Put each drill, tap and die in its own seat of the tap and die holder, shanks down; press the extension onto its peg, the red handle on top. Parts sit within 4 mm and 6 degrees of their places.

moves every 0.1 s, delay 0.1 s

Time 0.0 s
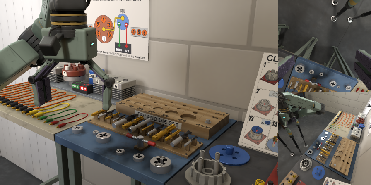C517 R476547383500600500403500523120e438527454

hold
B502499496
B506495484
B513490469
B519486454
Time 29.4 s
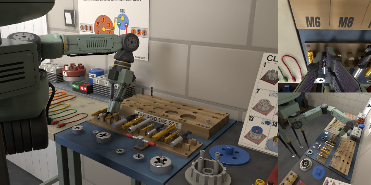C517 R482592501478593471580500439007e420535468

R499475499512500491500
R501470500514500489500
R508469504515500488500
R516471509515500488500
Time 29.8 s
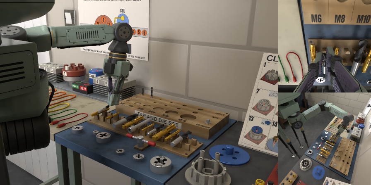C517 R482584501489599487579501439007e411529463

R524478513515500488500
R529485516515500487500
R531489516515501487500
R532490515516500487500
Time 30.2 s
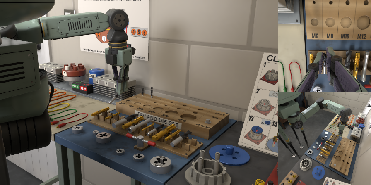C517 R491574506506599509579500439007e407526460

R532491514516500487500
R531492514516500487500
R530494515516500488500
R530495515516500488500
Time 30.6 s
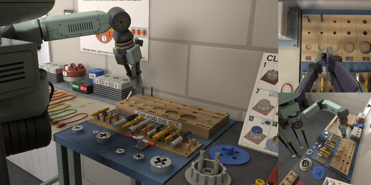C517 R504570512523592531579500439007e406527460

R529496515515500487500
R528497515516500487500
R526499517516500487500
R524500518516501488500
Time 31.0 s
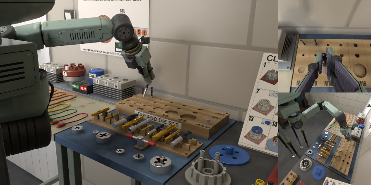C517 R516568518538578550580500440007e407529461

R519502518516500488500
R515503515516500487500
R510507511516500487500
R506510508515500488500
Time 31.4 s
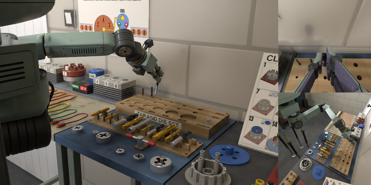C517 R524568525550557565580500439007e406537463

R503513503512500491500
R501514501508500493500
R500512500
R500508500502500499500
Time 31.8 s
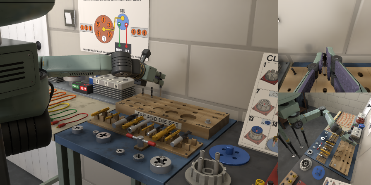C517 R526572527556537574579500439007e403553464

hold
hold
hold
R500502500
R500503500
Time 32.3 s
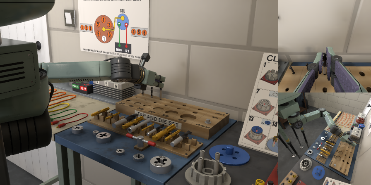C517 R526574527557536574579500439007e402556464

R500506500
R500508499
R500506499
hold
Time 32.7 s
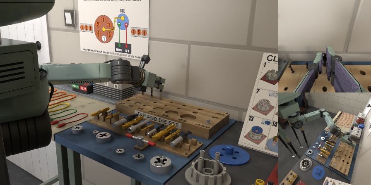C517 R526576527557535574579500439007e402558464

R500500500
hold
R500501500
R500506500
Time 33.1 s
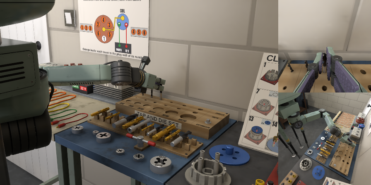C517 R526577527557536574579500439007e403558465

R500511500
R500512500
R500510500
R500507500
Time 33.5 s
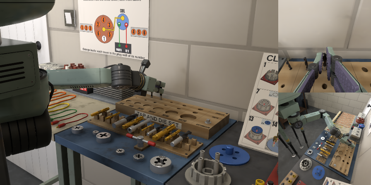C517 R526581527557536574579500439007e403561465

R500503500500500500515e500499500
R500501500500500500512
hold
hold
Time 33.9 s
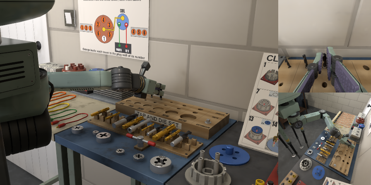C517 R526582527557535574579500439011e403562465

hold
hold
hold
hold
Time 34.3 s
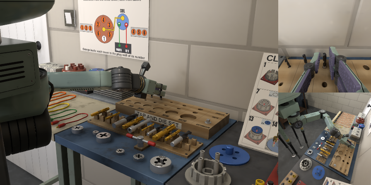C517 R526583527557536574579500439019e403562465

R499500499
R496498495
R493495491499500501500
R490493485494500504500
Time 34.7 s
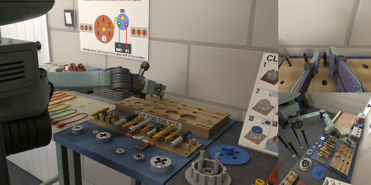C517 R525582526557536574579500439019e402562464

R487492479489500508496e492457494
R489493474486500511500
R493495471484500513500
R499497470483500513500
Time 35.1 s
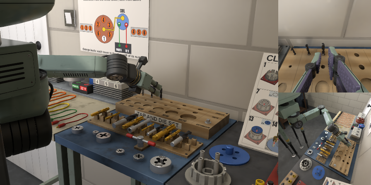C517 R520579515550556566579500439015e400543462

R503498470483500513500
R504499470483500513500
R504499470483500513500
R503500471483500513500
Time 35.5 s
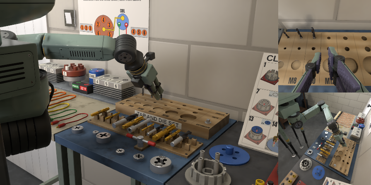C517 R521579505540575552580500439015e406533462

R504500470483500513500e527493509
R504500470484500513500e529503512
R504500469483501514500e531501511
R504499469483501514500e532495508
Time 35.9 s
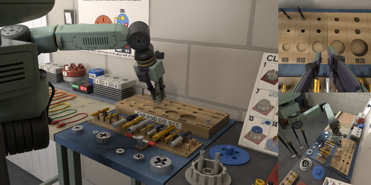C517 R523579492525591532579500439015e416530465

R504498470483500513500
R504499471484499513500
R504500472484500513500
R504504472484500513500
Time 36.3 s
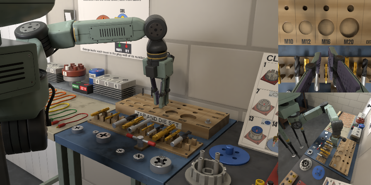C517 R524578480507599510579500439015e429528468

R503510473483500513500
R502515480483500513500
R502518488484500513500e528509504
R501515494485500512500
